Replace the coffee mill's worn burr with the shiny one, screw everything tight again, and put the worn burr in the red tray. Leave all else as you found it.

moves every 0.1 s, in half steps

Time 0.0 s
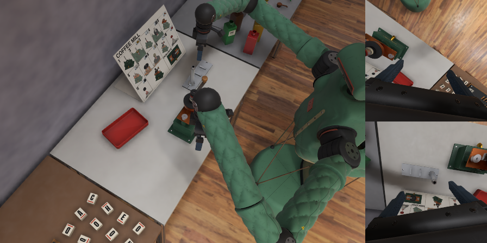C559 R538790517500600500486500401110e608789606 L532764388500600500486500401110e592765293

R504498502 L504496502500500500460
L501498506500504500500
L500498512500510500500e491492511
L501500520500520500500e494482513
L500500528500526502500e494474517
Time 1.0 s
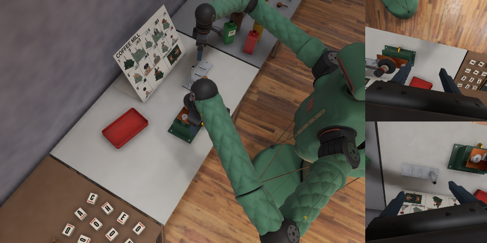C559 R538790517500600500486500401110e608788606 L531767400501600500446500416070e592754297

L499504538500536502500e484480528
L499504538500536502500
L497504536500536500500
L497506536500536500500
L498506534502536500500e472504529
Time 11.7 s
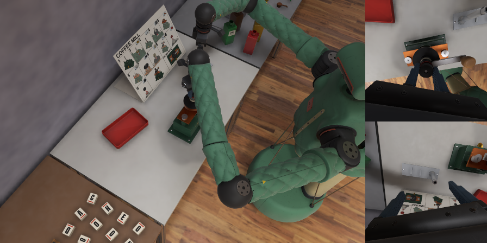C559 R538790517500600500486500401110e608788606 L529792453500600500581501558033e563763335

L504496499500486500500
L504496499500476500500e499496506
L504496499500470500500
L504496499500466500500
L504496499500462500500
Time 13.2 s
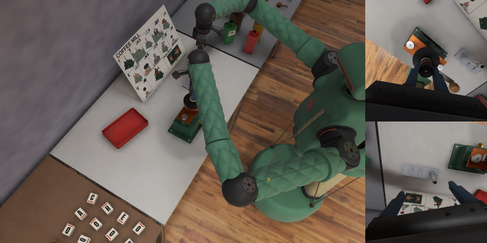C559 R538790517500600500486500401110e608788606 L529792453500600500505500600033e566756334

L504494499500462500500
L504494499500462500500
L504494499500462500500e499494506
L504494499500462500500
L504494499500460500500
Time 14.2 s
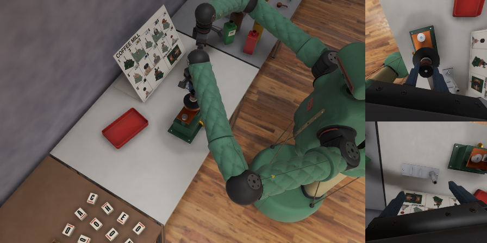C559 R538790517500600500486500401110e608788606 L529792453500600500443500582033e568750334

L504494499500490500500
hold
hold
L504494499500492500500
L504494499500484500500
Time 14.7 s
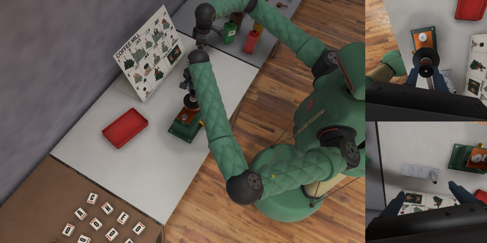C559 R538790517500600500486500401110e608788606 L529792453500600500439500579033e569750334

L504494499500478500500
L504494499500472500500e501494508
L504494499500466500500
L504494499500462500500
L504494499500462500500
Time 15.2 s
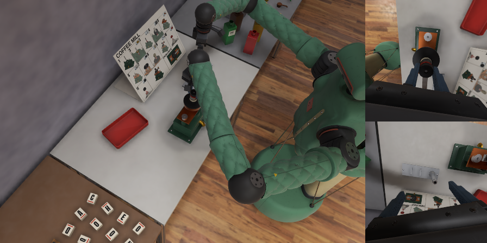C559 R538790517500600500486500401110e608789606 L529792453500600500419500559033e570747334

L504494499500462500500e499492508
L504494499500462500500
L504494499500462500500
L504494499500462500500
L504494499500464500500e499492510
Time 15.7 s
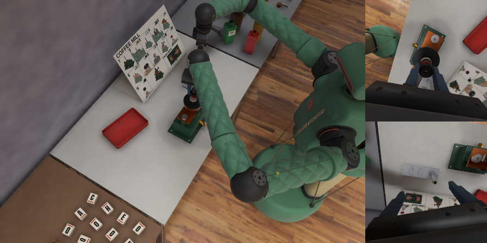C559 R538790517500600500486500401110e608788606 L529792453500600500405500531033e571745334

L504494499500464500500
L504494499500462500500
L504494499500462500500
L504494499500464500500e501490510
L504494499500462500500
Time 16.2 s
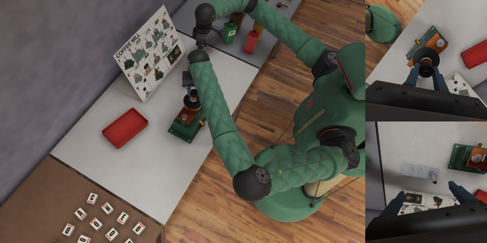C559 R538790517500600500486500401110e608788606 L529791453500600500400500495033e573741334

L504494499500462500500
L504492499500462500500
L504492499500462500500
L504492499500462500500e500490512
L504492499500464500500
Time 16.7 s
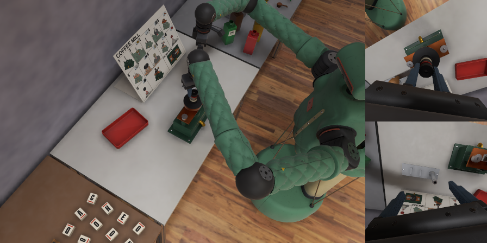C559 R538790517500600500486500401110e608788606 L529791453500600500407500464033e575737335

L504492499500462500500
L504492499500462500500
L504492499500462500500e500490512
L504492499500462500500
L504492499500462500500
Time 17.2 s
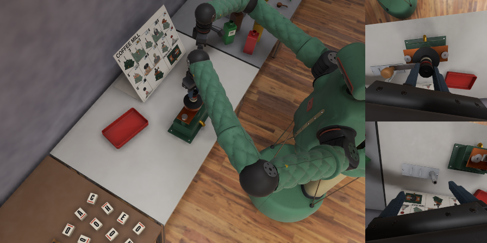C559 R538790517500600500486500401110e608788606 L529791454500600500427500432033e577734336

L504492499500462500500
L504492499500462500500e500488514
L504492499500464500500
L504492499500462500500
L504492499500462500500
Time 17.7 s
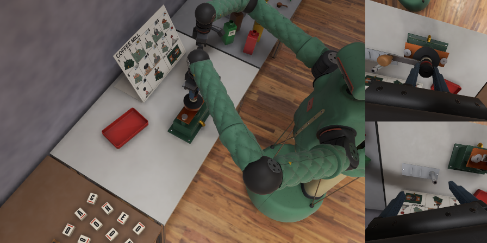C559 R538790517500600500486500401110e608788606 L529791454500600500451500413033e579730336

L504492499500464500500e500490514
L502492498500462500500
L502492498500462500500
L504492499500462500500
L504492499500462500500e502488516
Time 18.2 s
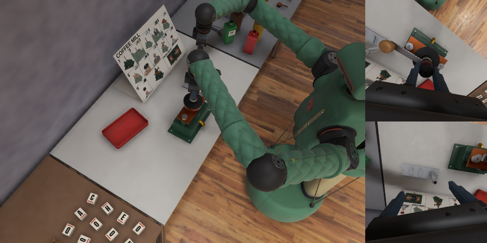C559 R538790517500600500486500401110e608788606 L529791454500600500487500401033e581726338

L504492499500464500500
L502492498500464500500
L502492498500464500500
L502492498500462500500e502488516
L502492498500462500500
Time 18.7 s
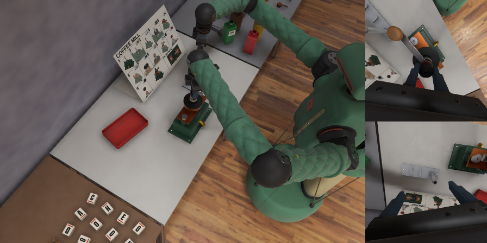C559 R538790517500600500486500401110e608789606 L529791454500600500518500402033e584722339

L502490498500464500500
L502490498500464500500
L504490499500462500500e502486518
L504490499500462500500
L504490499500464500500
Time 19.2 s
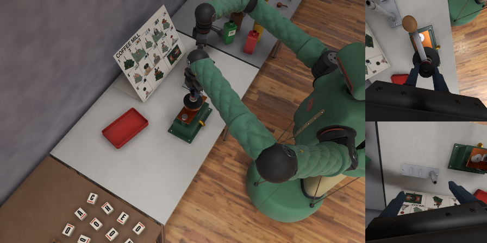C559 R538790517500600500486500401110e608788606 L529791454500600500550500414033e587717341

L502490498500464500500
L502490498500462500500
L502490498500464500500e501486520
L502490498500464500500
L502490498500462500500
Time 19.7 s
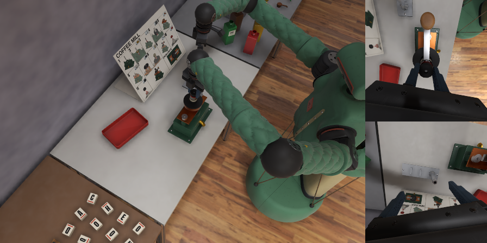C559 R538790517500600500486500401110e608788606 L529791454500600500579500438033e589713343

L502490498500462500500e491508511
L502490498500464500500e481520504
L502490498500464500500
L502490498500464500500
L504490499500464500500
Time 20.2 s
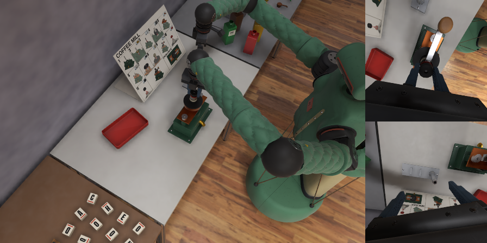C559 R538790517500600500486500401110e608788606 L529791454500600500595500468033e590712344

L504490499500468500500
L504490499500474500500
L504490499500482500500
L504490499500490500500
hold
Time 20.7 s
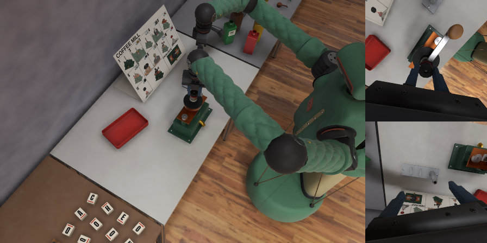C559 R538790517500600500486500401110e608788606 L529791454499600500599501489033e592710345

hold
L502490498500502500514
L502490498500502500511
L504490499500500500500
L502498496
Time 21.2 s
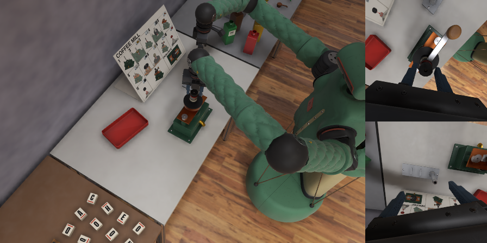C559 R538790517500600500486500401110e608788606 L529790454499600500599501489044e592710345

hold
hold
hold
L504498499
L504498499500504500500
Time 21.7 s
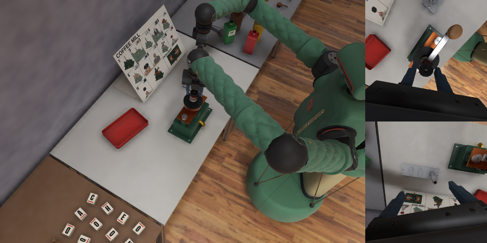C559 R538790517500600500486500401110e608789606 L529791454500600500599500489044e592710345

L502498498500522500500
L500498498500542500500e474526499
L501500496500564500500
L502500496500580500500e463544489
L502498496500592500500
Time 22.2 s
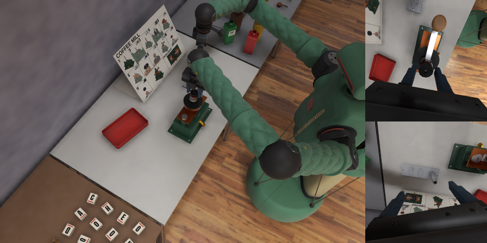C559 R538790517500600500486500401110e608788606 L529791454500600500585500447044e587716342

L502496498500600500500e461552491
L502498498500604500500
L502496498500602500500e465550493
L502498498500602500500
L502498498500602500500e468548498
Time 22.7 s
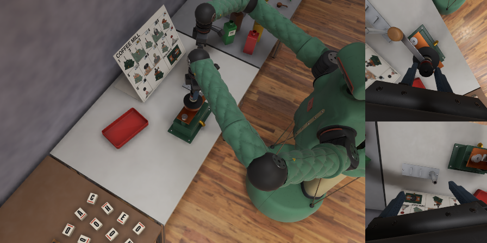C559 R538790517500600500486500401110e608788606 L529791454499600500507500400044e580728337

L502498498500604500500
L502496498500602500500e472544500
L502498498500602500500
L502498498500602500500e471542504
L502498498500602500500
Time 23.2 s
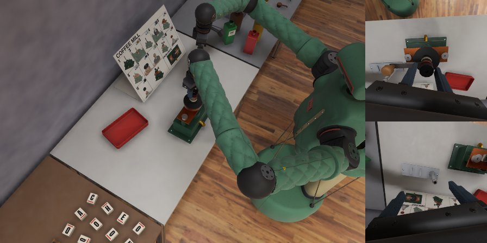C559 R538790517500600500486500401110e608789606 L530791454500600500422500438044e574738335

L502496498500600500500e475540505
L502498498500602500500
L502498498498604500500e477540507
L502500498500604500500
L502496500500604500500e479538507
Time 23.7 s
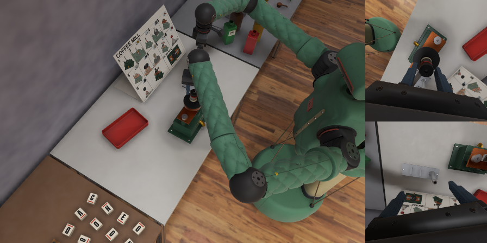C559 R538790517500600500486500401110e608789606 L530791453500600500404500527044e570747334

L502498498500604500500
L504498499500602500500e481534508
L502498498500604500500
L502496498500602502500e481534508
L502498498500602500500
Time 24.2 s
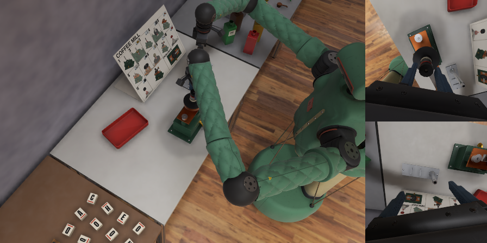C559 R538790517500600500486500401110e608788606 L529791453500600500467500594044e566755334

L502498498500602500500e485534508
L502498498500596500500
L502496498500588500500e487530508
L502496498500574500500
L502498498500554500500
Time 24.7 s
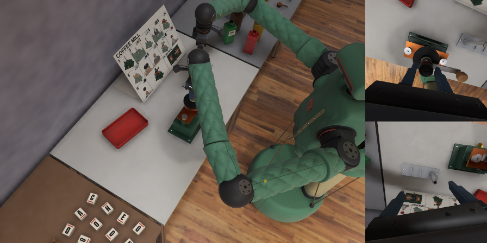C559 R538790517500600500486500401110e608789606 L529791453500600499548501588044e564762335

L502498498500530500500
hold
hold
L502496498500500500460
L502496498500500500460
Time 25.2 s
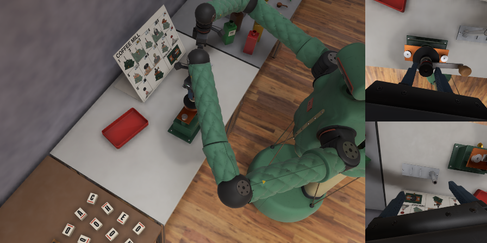C559 R538790517500600500486500401110e608789606 L529791453500600499560501580044e563763335

L502498498502500500460
L502498498502500500490
L502498498500500500490
L502498498500500500490
hold
L502494498
L502492498500496500500
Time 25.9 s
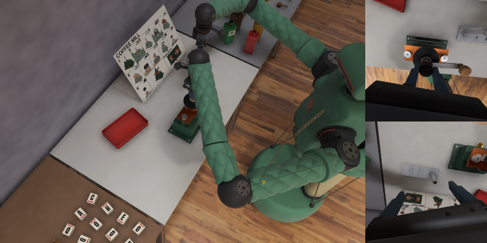C559 R538790517500600500486500401110e608789606 L529791453500600500560500580033e563763335

L502492498500478500500e499492506
L502492498500458500500
L502492498500436500500
L502492498500420500500e503484504
L502492498500408500500
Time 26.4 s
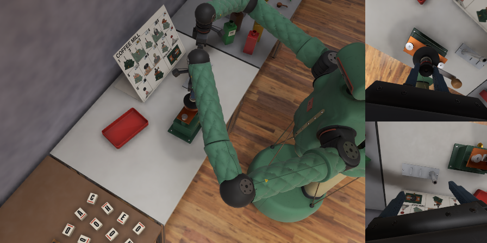C559 R538790517500600500486500401110e608789606 L529791453500600500510500599033e565759335

L502492498500400500500e505476505
L502492498500398500500
L502492498500398500500e507476507
L502492498500396500500
L502492498500396500500e509474507
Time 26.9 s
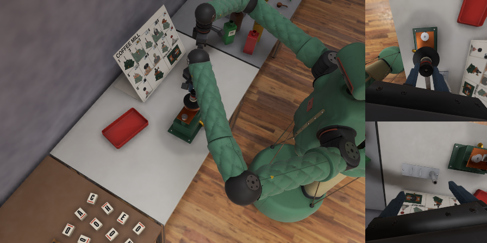C559 R538790517500600500486500401110e608789606 L529791453500600500425500566033e568752334

L502492498500398500500
L504492499500396500500e509472509
L504492499500398500500
L504492497500398500500e509470511
L504492497500398500500
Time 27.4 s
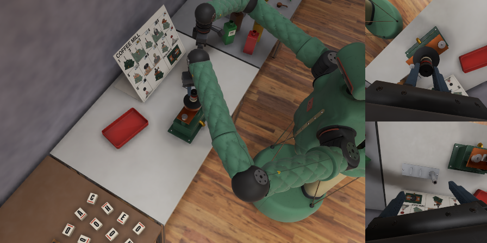C559 R538790517500600500486500401110e608788606 L529791454500600500401500486033e572743334

L504492497500398500500e510470513
L504492497500396500500
L504492499500398500500e512468516
L504494499500396500500
L504494499500396500500e512466518
